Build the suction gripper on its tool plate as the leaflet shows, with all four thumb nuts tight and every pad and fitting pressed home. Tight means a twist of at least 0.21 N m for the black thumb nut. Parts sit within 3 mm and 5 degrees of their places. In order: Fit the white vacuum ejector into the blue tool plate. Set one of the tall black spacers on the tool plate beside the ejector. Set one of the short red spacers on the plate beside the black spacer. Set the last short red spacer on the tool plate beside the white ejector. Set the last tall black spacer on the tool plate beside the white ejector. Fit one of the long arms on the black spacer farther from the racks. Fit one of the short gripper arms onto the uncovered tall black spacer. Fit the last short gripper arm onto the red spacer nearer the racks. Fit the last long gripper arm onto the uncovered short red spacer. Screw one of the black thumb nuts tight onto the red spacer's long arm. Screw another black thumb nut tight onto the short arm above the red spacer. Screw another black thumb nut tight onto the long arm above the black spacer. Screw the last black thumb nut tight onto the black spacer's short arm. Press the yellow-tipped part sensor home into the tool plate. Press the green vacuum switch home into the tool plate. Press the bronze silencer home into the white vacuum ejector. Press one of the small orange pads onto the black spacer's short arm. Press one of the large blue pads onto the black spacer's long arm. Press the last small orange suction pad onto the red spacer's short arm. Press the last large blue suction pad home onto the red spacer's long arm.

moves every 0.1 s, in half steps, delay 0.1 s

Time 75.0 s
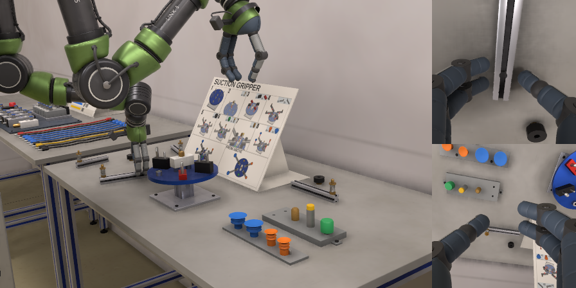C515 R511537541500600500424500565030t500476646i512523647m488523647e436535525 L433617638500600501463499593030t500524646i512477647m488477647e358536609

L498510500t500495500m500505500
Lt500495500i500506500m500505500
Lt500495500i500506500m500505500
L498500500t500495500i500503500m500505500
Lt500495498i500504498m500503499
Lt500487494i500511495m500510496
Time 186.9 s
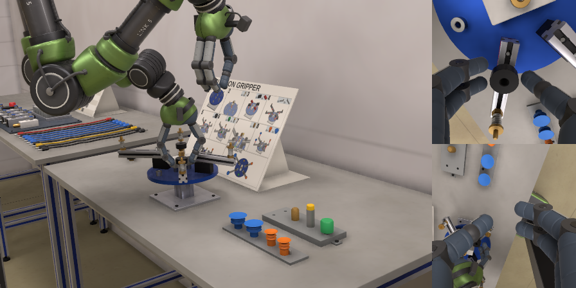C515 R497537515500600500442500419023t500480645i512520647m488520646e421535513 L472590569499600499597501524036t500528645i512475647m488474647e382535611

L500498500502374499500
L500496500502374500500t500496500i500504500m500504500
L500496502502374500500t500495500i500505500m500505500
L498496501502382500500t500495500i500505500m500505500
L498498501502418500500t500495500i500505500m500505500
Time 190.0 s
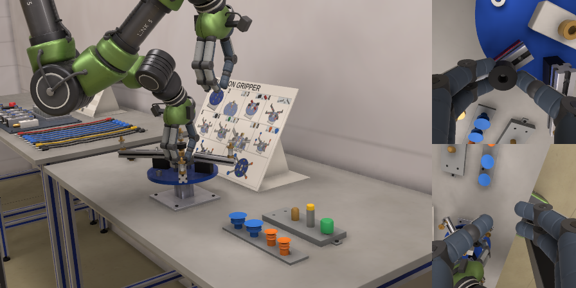C515 R497537515500600501442500419023t500480645i512520647m488520646e421535513 L472590569499600500569501572019t500519645i512483646m488484646e389533605

L495496503499626498500
L495496503499626498500
L497496503499620498500
L497496503499586496500
Li500522491m500517493
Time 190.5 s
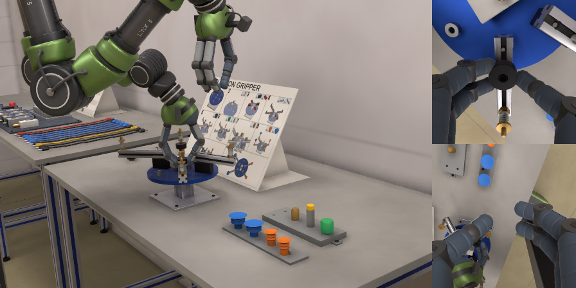C515 R497537515500600501442500419023t500480645i512520647m488520646e421535513 L472590568498600500599502489018t500519645i512482646m488485646e380535613

Li500524490m500515494
hold
L499500504500500500500
hold
hold
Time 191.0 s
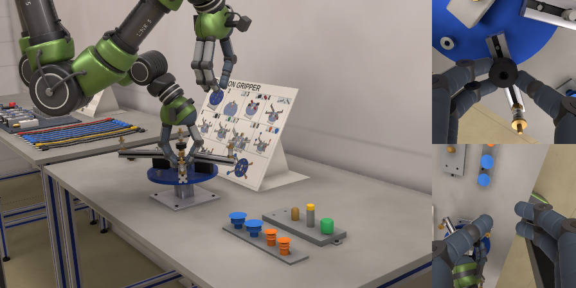C515 R497537515500600501442500419023t500480645i512520647m488520646e421535513 L472590568499600499596500471017t500518644i512481647m488487646e379535614

hold
Lt500477490i500525489m500513494
L499498506t500482493i500519493m500510496
L500496510t500494498i500507498m500504499
L501494515t500501500i500499500m500499500
L501494515t500502500i500498500m500498500
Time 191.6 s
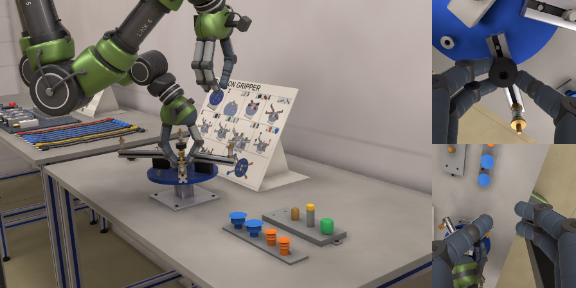C515 R497537515500600501442500419023t500480645i512520647m488520646e421535513 L472590568499600499596501471019t500519644i512480647m488486646e379535614

L499490512t500503500i500497500m500497500
L497480505500500500500t500503500i500496500m500498499
L492466506500494500500t500507500i500495500m500492499
L477456536500470500500t500507501i500497500m500491499
L462452575500444500500t500504501i500498500m500492500
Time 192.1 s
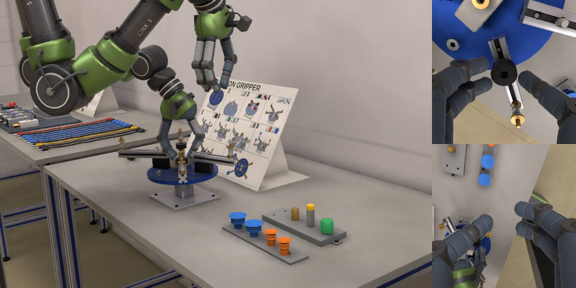C515 R497537515500600500442500419023t500480645i512520647m488520646e421535513 L472586569499600499596500473031t500525645i512475647m488479646e379535614

L448464607500424500500t500500501m500496501
L443478622502414500500t500499500m500499501
L442492626502412500500
L444500627502410500500m500501500
L444506627502410500500
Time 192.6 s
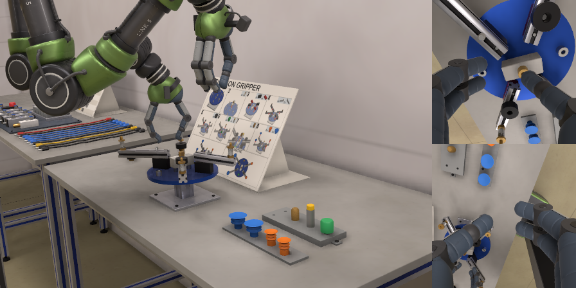C515 R497537515500600501442500419023t500480645i512520647m488520646e421535513 L462580592500600499596501529036t500527645i512474647m488473647e367536620

L444510625502410500500
L444512625504412501500
L442514626504412501500
L442516626504412501500
L442520626502410500500
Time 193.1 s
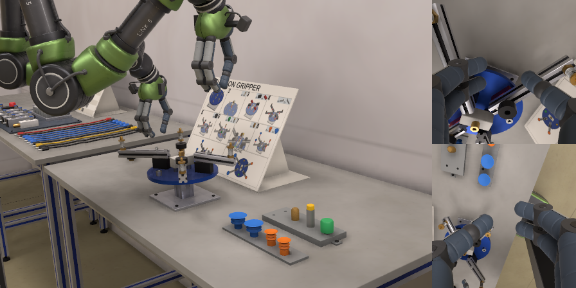C515 R497537515500600501442500419023t500480645i512520647m488520646e421535513 L450582619500600499558501582036t500527645i512474647m488474647e356535622

L442524626502410500500
L442526626502410500500
L444528625501412502500
L444530625501412502500
L444534625501412502500
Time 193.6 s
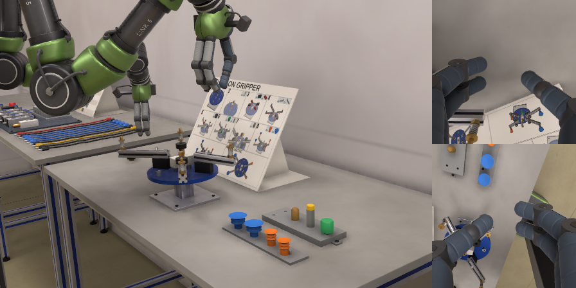C515 R497537515500600501442500419023t500480645i512520647m488520646e421535513 L439587646501600499495501600036t500527645i512474647m488474647e353535618

L442536626504410501500
L442540626502410500500
L442546626501410502500
L442556624501412502500
L446566619501416502500
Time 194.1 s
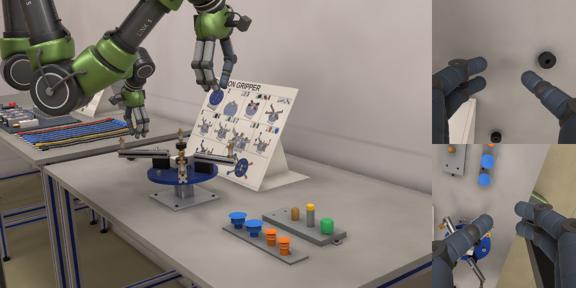C515 R497537515500600501442500419023t500480645i512520647m488520646e421535513 L427596673501600499435501576036t500527645i512474647m488474647e362536616

L456570594502432500500
L468566567502454500500
L482544535502476500500
L491522514
hold
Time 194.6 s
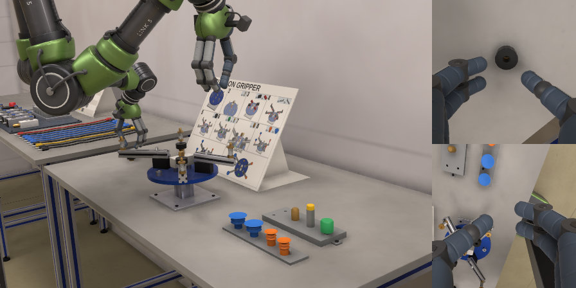C515 R497537515500600500442500419023t500480645i512520647m488520646e421535513 L420609689501600500411501545036t500527645i512474647m488474647e373536624

hold
hold
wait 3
L499500498
hold
hold
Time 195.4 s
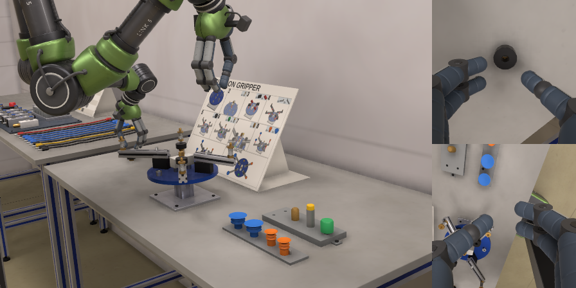C515 R497537515500600500442500419023t500480645i512520647m488520646e421535513 L420609690500600500410500545036t500527645i512474647m488474647e373536624

hold
L497510497500498500500
L493520494
L491530494500498502500
L489536493
